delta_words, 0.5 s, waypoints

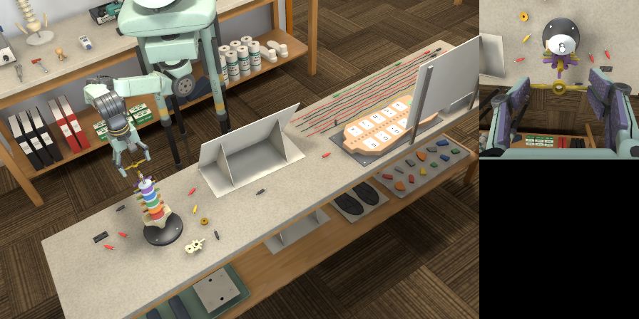R -455 953 956, 1 100 0, -81 1 -58, 82. Base. Camera 2039, -8 71 70, 99 11 0

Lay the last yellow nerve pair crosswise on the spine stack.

R right 11 down 6 near 18 tipaway 2 tipleft 2 close 3 B500500500
